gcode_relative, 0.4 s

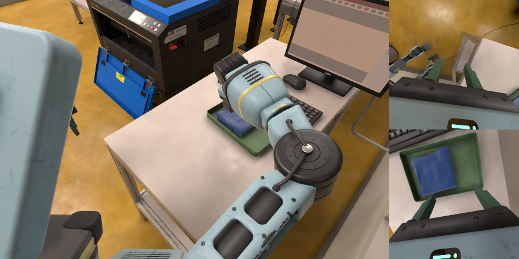R 629 -460 121, 17 -28 -95, -76 -65 5, 94. L 499 51 162, 0 0 -100, 74 -67 0, 49. Camera 90 -320 663, 66 1 -75, 1 -100 -1

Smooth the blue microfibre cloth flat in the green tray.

T1 G91 G1 X-77.8 Y38.7 Z18.3 A4.9 B1.5 C-0.2 S93.8
